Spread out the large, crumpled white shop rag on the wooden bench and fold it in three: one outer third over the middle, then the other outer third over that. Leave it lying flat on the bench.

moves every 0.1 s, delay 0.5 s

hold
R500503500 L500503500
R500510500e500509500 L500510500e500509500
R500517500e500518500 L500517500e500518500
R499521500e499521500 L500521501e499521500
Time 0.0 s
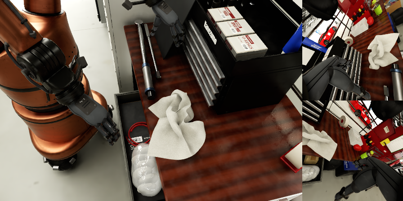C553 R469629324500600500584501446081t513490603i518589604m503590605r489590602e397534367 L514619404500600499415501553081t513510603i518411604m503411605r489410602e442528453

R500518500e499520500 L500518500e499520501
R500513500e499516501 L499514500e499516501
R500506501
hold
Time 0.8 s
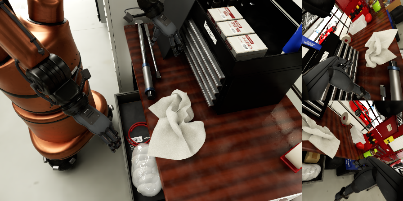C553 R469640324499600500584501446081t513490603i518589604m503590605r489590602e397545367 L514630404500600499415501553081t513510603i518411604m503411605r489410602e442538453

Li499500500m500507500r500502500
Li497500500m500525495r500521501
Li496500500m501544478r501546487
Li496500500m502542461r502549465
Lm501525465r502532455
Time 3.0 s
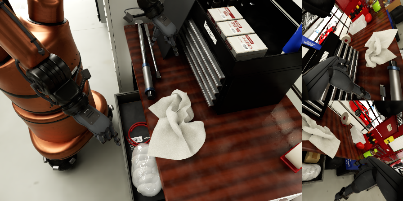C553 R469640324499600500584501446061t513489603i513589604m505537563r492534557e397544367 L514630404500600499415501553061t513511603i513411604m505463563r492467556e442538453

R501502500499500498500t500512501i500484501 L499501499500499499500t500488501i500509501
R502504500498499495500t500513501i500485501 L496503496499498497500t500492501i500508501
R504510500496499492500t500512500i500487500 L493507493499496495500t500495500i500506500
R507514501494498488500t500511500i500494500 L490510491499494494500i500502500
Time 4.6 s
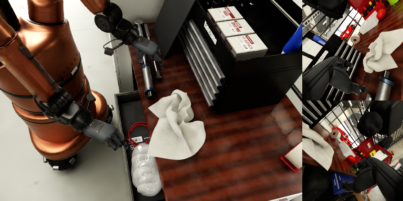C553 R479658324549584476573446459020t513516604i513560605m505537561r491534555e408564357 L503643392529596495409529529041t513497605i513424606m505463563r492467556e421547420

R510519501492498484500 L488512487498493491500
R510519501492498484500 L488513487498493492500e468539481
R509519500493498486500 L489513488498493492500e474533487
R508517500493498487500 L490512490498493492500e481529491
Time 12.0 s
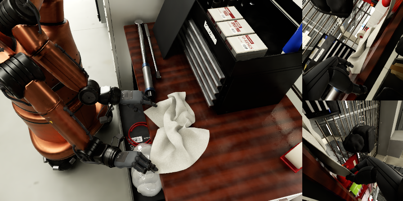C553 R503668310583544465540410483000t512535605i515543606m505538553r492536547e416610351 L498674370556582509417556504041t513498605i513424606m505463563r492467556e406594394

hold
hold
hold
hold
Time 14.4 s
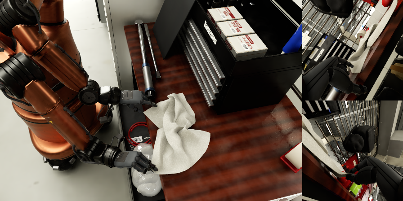C553 R503668310583544465540410483000t512535605i515543606m505538553r492536547e416610351 L498674370556582509417556504041t513498605i513424606m505463563r492467556e406594394

L497501498
L496501497
L495501497
L495502497
L495502497
L496501496
L496501496
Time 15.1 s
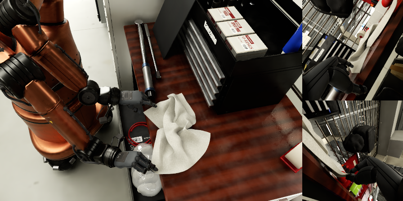C553 R503668310583544465540410483000t512535605i515543606m505538553r492536547e416610351 L497674369556582509417556504041t513498605i513424606m505463563r492467556e405594394

L496502497
L496502497
L497503498e503501500
L499504500e505499501
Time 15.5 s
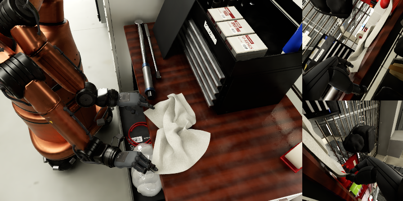C553 R503668310583544465540410483000t512535605i515543606m505538553r492536547e416610351 L495675367556582509417556504041t513498605i513424606m505463563r492467556e405595393

L500504501e504502500
L500504500e502503500
L500499500
hold
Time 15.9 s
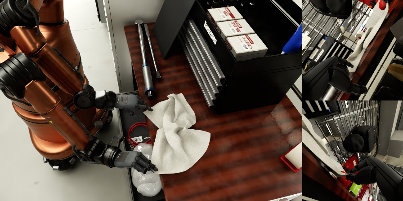C553 R503668310583544465540410483000t512535605i515543606m505538553r492536547e416610351 L493676366556582509417556504041t513498605i513424606m505463563r492467556e405595393

Li500502500
hold
hold
hold
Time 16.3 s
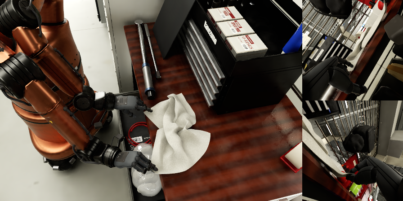C553 R503668310583544465540410483000t512535605i515543606m505538553r492536547e416610351 L493677366557582509418557504042t513498605i512422605m505463563r492467556e406595394

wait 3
L500501500
L499502500
L496503501500502497500
L493503502500504495500e493508498
L492503502500504494500e498502500
L492502502500504494500i501503500e500502500
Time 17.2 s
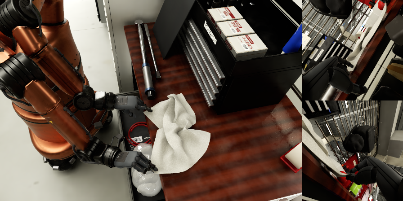C553 R503668310583544465540410483000t512535605i515543606m505538553r492536547e416610351 L493677366556582509417556504042t513498605i512423605m505463563r492467556e406595394

L492503501500504494500e500503500
L492502501500504494500i501504500e499503500
L495502501
L498502501500501499500
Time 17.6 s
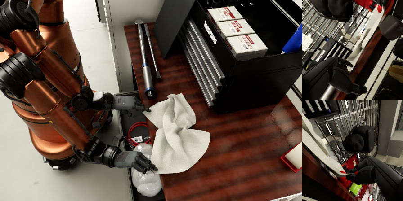C553 R503668310583544465540410483000t512535605i515543606m505538553r492536547e416610351 L491678367562578507422562507043t513498605i512422605m505463563r492467556e404597393

hold
hold
hold
Li499502501
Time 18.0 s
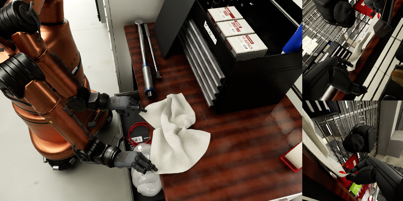C553 R503668310583544465541410483000t512535605i515543606m505538553r492536547e416610351 L489678367568573503427567510042t513498605i513424605m505463563r492467556e404598393

hold
hold
hold
hold
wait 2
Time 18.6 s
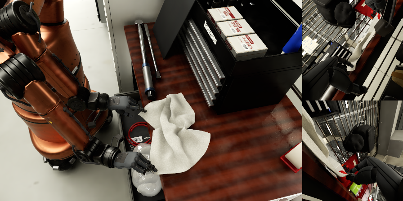C553 R503669309583544465541410483000t512535605i515543606m505538553r492536547e416610351 L489678367568573503427568510042t513498605i513424605m505463563r492467556e404598393

hold
Li500501500
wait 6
Le508497501
L498502500e516494502
L500500500500500499500i501501500e517496502
L500500500500501493500t500497500i501505500m500500499r500500499
L501500499499502488500t500494500i501508500m500500497r500500498
Re500500500 L501500499499502485500t500492500i500509500r500500497e499524499
L501500499499502485500t500498500i500505500m500500501r500500501e506524501
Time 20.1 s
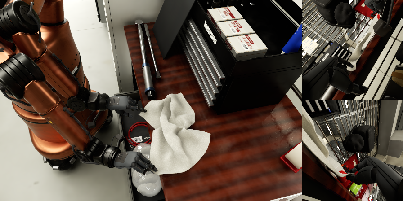C553 R503668310583544465540410483000t512535605i515543606m505538553r492536547e416610351 L488679367568573503427568511042t513498605i512423605m505463563r492467556e407597394

L501501499499502485500t500498500
L501500499499501486500t500498500i500503500
L501500500500501492500
L501497500500501497500t500497500i500505500
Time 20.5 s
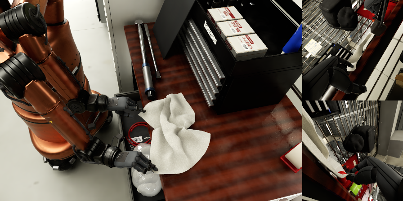C553 R503668310583544465540410483000t512535605i515543606m505538553r492536547e416610351 L489678367577564501437576512035t513494605i513429605m505463561r492467554e408604393

L501497500t500496500
L501497500t500496500i500505500
L502497500t500495500
L502497500t500496500i500505500
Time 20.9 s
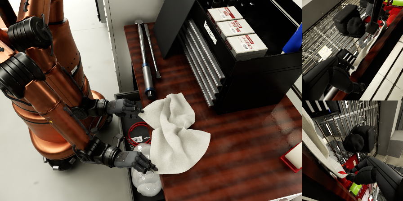C553 R503668310583544465540410483000t512535605i515543606m505538553r492536547e416610351 L490678366589547499454588511029t513490605i513433605m505463562r492467556e409613394

L501497500t500495500
L501496499t500495500i500505500
L501496499t500494500i500505500
L501497500t500494500i500505500
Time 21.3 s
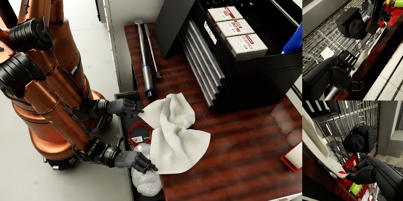C553 R503668310583544465540410483000t512535605i515543606m505538553r492536547e416610351 L490677366589545499455589512023t513486605i513438605m505463562r492467556e409613394

L501497500t500494500i500504500
L502496500t500495500i500505500
L502496500t500494500i500505500
L501497500t500496499i500504499r500500499
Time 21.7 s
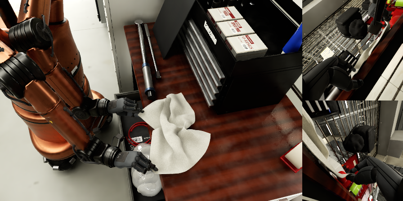C553 R503668310583544465540410483000t512535605i515543606m505538553r492536547e416610351 L491676366589545499455589512015t513481605i513443605m505463562r492467556e409612394

L501497500t500491497i501508497m500500498r500500498
L501497500t499495500i500505500m500501500r500499500
Li500501501r500500501
Li500502501m500500501
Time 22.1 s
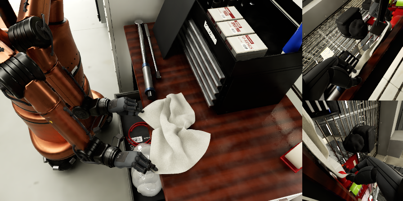C553 R503668310583544465540410483000t512535605i515543606m505538553r492536547e416610351 L492674366589545498455589512005t513474605i513449606m505463562r492467556e409610394

Lt500495500i501505499
Lt500494500i501506499
Lt500492499i501506498
Li500504499
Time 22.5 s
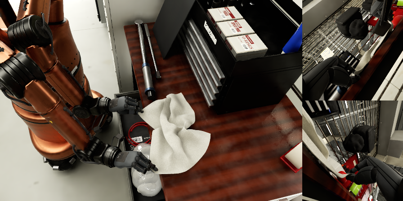C553 R503668310583544465540410483000t512535605i515543606m505538553r492536547e416610351 L492673366589545499455589512000t513468604i514455605m505464562r492466555e409610394

Lt501488496i502510496m500500499r500500499
Lt502483494i503515494m500500497r500500497
Lt502482494i503518493
Lm500500497r500500497
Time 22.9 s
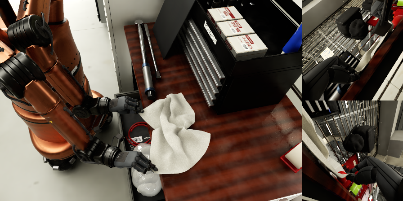C553 R503668310583544465540410483000t512535605i515543606m505538553r492536547e416610351 L492673366589545499455589512000t512466606i514455606m505463562r492466556e409610394

R500498500 L500498500500500501500m500500497
R500495501500500501500 L500493502500502502500r500500498
R500489501501500502500 L499487504500506504500m500500497r500500498
R499483501501500503500 L498480507500510507500r500500498
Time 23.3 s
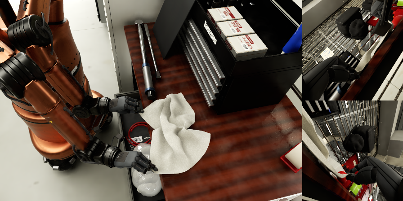C553 R503668310583544465540410483000t512535605i515543606m505538553r492536547e416610351 L492673366589545499455589512000t512464605i514455606m505463561r492466554e409610394

R499479501502500503500 L497475509500512509500m501500498r500500498e497456502
R500476501502500504500 L497472510499513509500t502483494m501500498r500499498e499454505
R500476502502500504500 L497471510499513510500m500500498e498457507
R500475502501500504500 L497470509500513510500m500500498r500499499e500457510
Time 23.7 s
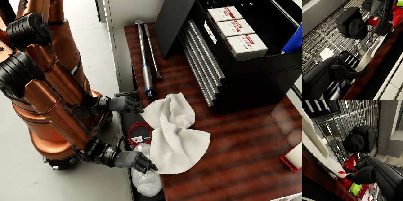C553 R503667310583545466541411483000t512535605i515543606m505538553r492536547e416606351 L492672366588547496453588513000t513464606i514456606m505463557r492466551e408605393

R499475501501500504500 L497471510500513510500m500499498r500499499
R499473502502500504500 L497470511500512510500
R498468504502500504500 L496466511502509510500r500499499
R496463506502500505500 L495461513503506510500
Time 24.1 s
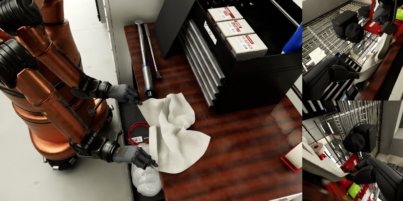C553 R503658310580550467546413481000t512535605i515543606m505538553r492536547e415594351 L491661370579558480446581522000t512464605i514456606m506463555r492466549e407586395

R495459508502499505500 L494456514504503510500
R494457509502499504500 L494454514505501509500
R494455509501499504500 L493454515506500509500e487450548
R494454509501499505500 L493454515506500510500e484455552
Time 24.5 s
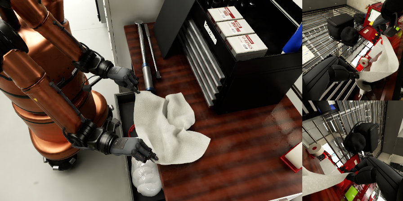C553 R503646311577555468551417479000t512536605i515544606m505538553r492536547e413580352 L489648374564569468439572533000t512464605i514457606m505462553r492465548e409566403

R493455510502499505500 L493453515506500510500
R493455510502499505500 L494453515506499510500
R494455509502499504500 L494454514505499510500
R494457508502500504500 L493457513505500509500
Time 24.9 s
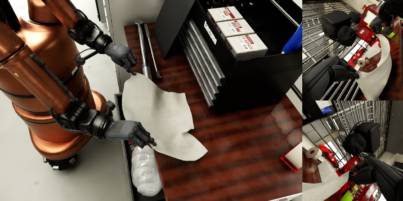C553 R500626315573562471557421477000t512536605i515544606m505538553r492536547e405562356 L486627381551581471430559541000t512464605i514456606m505462553r492464547e406542422

R495464508501500504500 L494463511505500508500
R496474506501499503500 L496473508503500506500
R498485503 L498484505502500503500
L500493502
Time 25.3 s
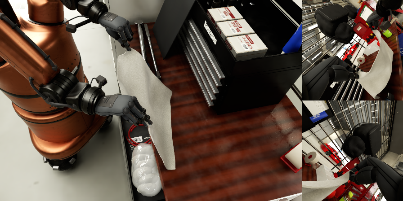C553 R498609319569567473562426476000t512536604i515544606m505538553r492536547e395547361 L483609387540589478423545545000t511464605i514456606m505462553r492464547e398528444

hold
hold
hold
hold
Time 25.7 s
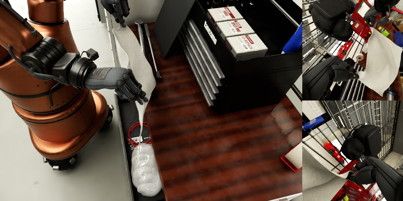C553 R496595322566571475566429475000t512536604i515544606m505538553r492536547e388541364 L480595392529594483419534548000t511463605i514456606m505462553r492464547e390526451

hold
hold
R499499500
hold
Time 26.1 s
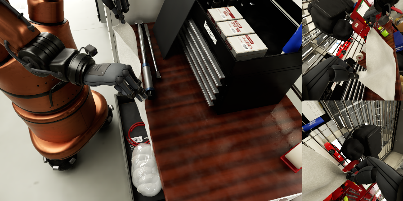C553 R496595322566571475566429475000t512536604i515544606m505538553r492536547e388540364 L480594392530594483419534548000t511463605i514456606m505462553r492464547e390526451

hold
hold
hold
hold
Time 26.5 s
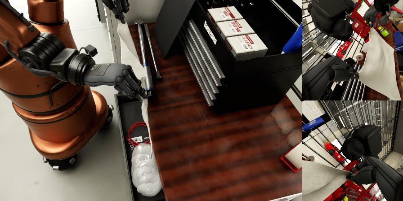C553 R496595322566571475566429475000t512536604i515544606m505538553r492536547e388540364 L480594392530594483419534548000t511463605i514456606m505462553r492464547e390526451

hold
hold
hold
hold
